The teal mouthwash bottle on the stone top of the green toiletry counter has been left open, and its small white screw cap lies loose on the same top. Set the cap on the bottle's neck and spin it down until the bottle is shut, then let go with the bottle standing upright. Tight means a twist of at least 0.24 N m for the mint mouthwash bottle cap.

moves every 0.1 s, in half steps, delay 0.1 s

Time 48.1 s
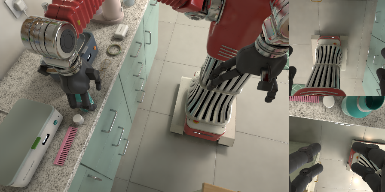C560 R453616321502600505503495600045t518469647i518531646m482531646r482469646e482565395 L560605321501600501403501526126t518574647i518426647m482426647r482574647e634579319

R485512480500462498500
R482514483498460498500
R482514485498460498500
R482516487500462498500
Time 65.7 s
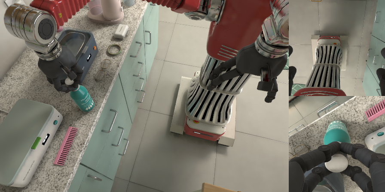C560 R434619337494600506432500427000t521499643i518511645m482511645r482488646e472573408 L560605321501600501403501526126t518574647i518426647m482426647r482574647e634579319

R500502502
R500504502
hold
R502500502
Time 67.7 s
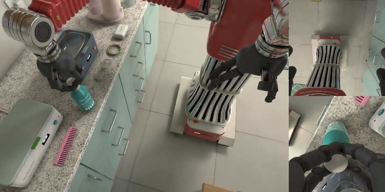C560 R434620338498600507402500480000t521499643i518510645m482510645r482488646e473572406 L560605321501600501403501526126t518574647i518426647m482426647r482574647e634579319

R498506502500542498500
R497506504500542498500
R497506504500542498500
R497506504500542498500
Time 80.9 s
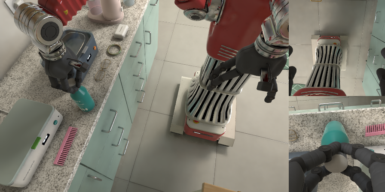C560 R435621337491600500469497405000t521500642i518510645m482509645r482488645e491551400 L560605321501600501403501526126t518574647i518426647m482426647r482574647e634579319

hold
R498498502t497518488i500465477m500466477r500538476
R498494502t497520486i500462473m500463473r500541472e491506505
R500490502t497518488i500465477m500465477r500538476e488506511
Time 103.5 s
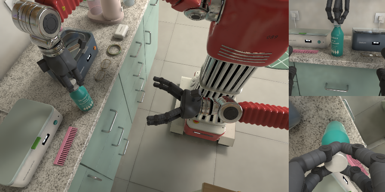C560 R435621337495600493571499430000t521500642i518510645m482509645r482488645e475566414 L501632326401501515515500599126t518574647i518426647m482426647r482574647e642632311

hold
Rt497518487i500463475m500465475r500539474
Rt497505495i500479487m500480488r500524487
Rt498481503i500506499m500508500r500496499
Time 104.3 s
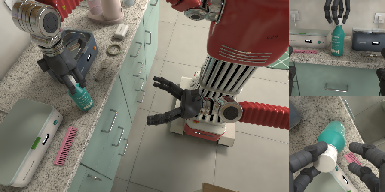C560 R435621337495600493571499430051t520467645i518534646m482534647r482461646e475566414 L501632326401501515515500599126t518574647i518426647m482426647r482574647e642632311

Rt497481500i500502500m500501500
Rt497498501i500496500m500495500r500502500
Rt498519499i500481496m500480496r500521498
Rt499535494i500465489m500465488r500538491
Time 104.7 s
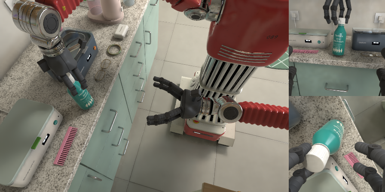C560 R435621337495600493571499430042t519467646i518525645m482524645r482470645e475566414 L501632326401501515515500599126t518574647i518426647m482426647r482574647e642632311

Rt499538488i500458481m500459480r500544483
Rt499521492i500478490m500478490r500528488
Rt500514496i500487496m500493500r500511497
Rt500506500i500495501m500502504r500502501
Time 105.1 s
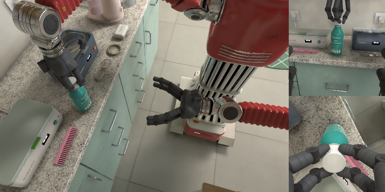C560 R435621337495600493571499430011t519484643i518511641m482506640r482488641e475566414 L501632326401501515515500599126t518574647i518426647m482426647r482574647e642632311

Rt499499503i500504504m500510506r500492504
Rt499493503i500511505m500516506r500484505
Rt499496501i500506502m500509503r500491503
Rt500502499i500499499m500496498r500502499
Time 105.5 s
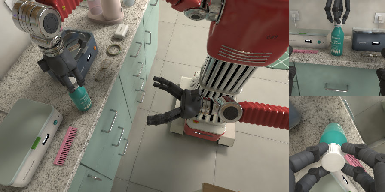C560 R435621337495600493571499430024t519478646i518518646m482518645r482479645e475566414 L501632326401501515515500599126t518574647i518426647m482426647r482574647e642632311

Rt500505498i500494497m500489496r500508497
Rt500504498m500491496
Rt500500499i500498499m500497498r500503499
Ri500501499r500500499
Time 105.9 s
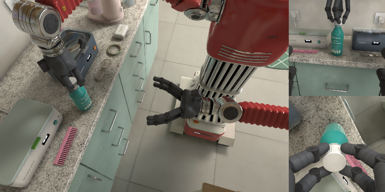C560 R435621337495600493571499430015t520482644i518513643m482509641r482486643e475566414 L501632326401501515515500599126t518574647i518426647m482426647r482574647e642632311

Rt500496500i500504500m500503500r500497500
Rt499490501i500512502m500513503r500488502
Rt499483502i500516503m500520504r500480503
Rt498479501i500518503m500522504r500474503
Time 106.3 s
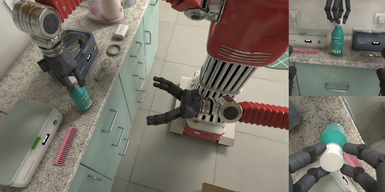C560 R435621337495600493571499430034t519472645i518522644m482519644r482477644e475566414 L501632326401501515515500599126t518574647i518426647m482426647r482574647e642632311

Rt498477501i500517502m500520503r500472502
Rt498478499i500515501m500517501r500472500
Rt499482499i500512501m500513501r500477499
Rt500499500i500508500r500496500
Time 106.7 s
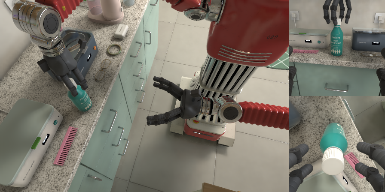C560 R435621337495600493571499430080t517445645i518541647m482541646r482445646e475566414 L501632326401501515515500599126t518574647i518426647m482426647r482574647e642632311

Rt501509501r500508501
Rt501511501m500502500r500512501
hold
Rt500503500
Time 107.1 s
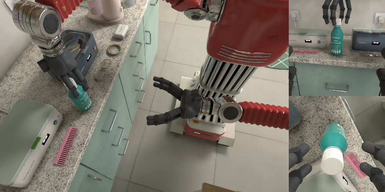C560 R435621337495600493571499430076t518453646i518545646m482545647r482453646e475566414 L501632326401501515515500599126t518574647i518426647m482426647r482574647e642632311

hold
R500494502t500496500i500505500m500505500r500496500
R500486502t500492500i500508500m500508500r500493500
R502478502t500489500i500511500m500511500r500489500
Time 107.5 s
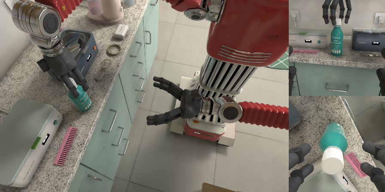C560 R435620337495600493571499430082t518451646i518549647m482549647r482451647e475566414 L501632326401501515515500599126t518574647i518426647m482426647r482574647e642632311

R504470503t500489500i500512500m500512500r500489500
R504468503t500489500i500512500m500512500r500488500
R504464503t500490500i500512500m500512499r500488500
R505462505t500488500i500511500m500511500r500488500
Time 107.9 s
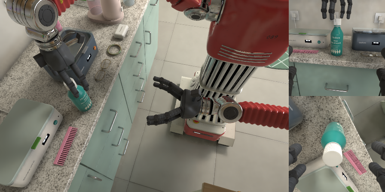C560 R435613337495600493571499430114t518435646i518565647m482565647r482435647e476564413 L501632326401501515515500599126t518574647i518426647m482426647r482574647e642632311

R507460505t500491501i500511500m500511500r500489500
R509460507m500507500
R511462510t500497500i500503500
R513464510
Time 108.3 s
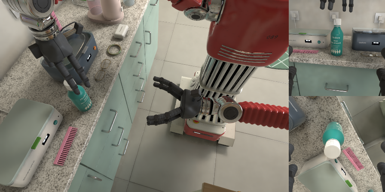C560 R437606339495600493571499430126t518427647i518574647m482574647r482426647e478561413 L501632326401501515515500599126t518574647i518426647m482426647r482574647e642632311

R515464510
R516466512
R518470515
R520472515
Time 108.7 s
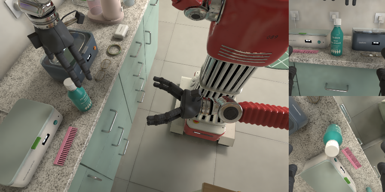C560 R441600341495600493571499430126t518426647i518574647m482574647r482426647e480558415 L501632326401501515515500599126t518574647i518426647m482426647r482574647e642632311

R520476513
R520478513
R518482513
R516484512
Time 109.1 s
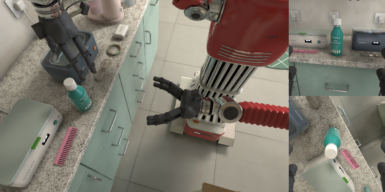C560 R444596343495600493571499430126t518426647i518574647m482574647r482426647e481556419 L501632326401501515515500599126t518574647i518426647m482426647r482574647e642632311

R514486512
R513488510
hold
hold
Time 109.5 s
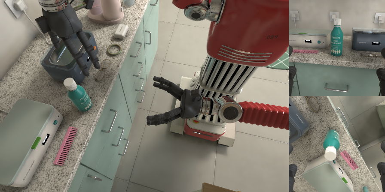C560 R447594344495600493571499430126t518426647i518574647m482574647r482426647e482555421 L501632326401501515515500599126t518574647i518426647m482426647r482574647e642632311

hold
hold
hold
hold
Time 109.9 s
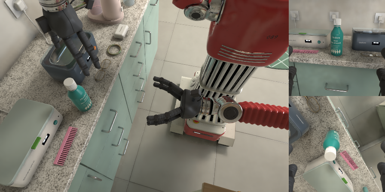C560 R447594344495600493571499430126t518426647i518574647m482574647r482426647e482555421 L501632326401501515515500599126t518574647i518426647m482426647r482574647e642632311

hold
hold
hold
hold
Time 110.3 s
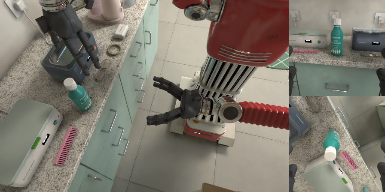C560 R447594344495600493571499430126t518426647i518574647m482574647r482426647e482555421 L501632326401501515515500599126t518574647i518426647m482426647r482574647e642632311

done
